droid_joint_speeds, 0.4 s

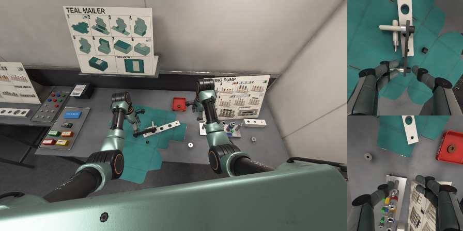R joints 22 -5 83 -5 -106 -2, 535 -204 146, 0 0 -100, 100 4 0, 45, tips 0 -31 145, 12 30 146, -12 30 147. L joints 28 -5 63 3 -101 11, 525 165 86, -17 -12 -98, -98 -12 19, 27, tips 0 23 146, 12 -21 146, -12 -21 147. Torso joints 908. Base. Head -7 57. Camera 124 -9 806, 54 -7 -84, -13 -99 0

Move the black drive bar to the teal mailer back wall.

[0.00, 0.00, 0.00, 0.00, 0.00, 0.00, 0.65, 0.000, 0.000, 0.000, 0.000, 0.000, 0.000, 0.000, 0.000, 0.000, -0.03, -0.02, -0.13, -0.02, 0.16, -0.02, 0.81, 0.000, -0.006, 0.000, 0.000, 0.002, 0.000, 0.000, 0.003, 0.000, 0.000, 0.000, 0.000, 0.000, 0.00, 0.00]
